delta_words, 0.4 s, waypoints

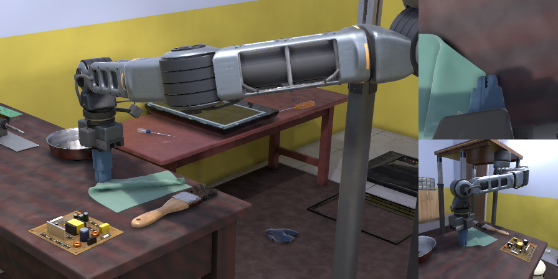R -219 592 1404, 3 100 -3, -73 4 68, 1. Camera 1355, 1 34 94, 100 -2 0

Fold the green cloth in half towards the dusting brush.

R right 10 up 50 near 20 cw 11 open 3
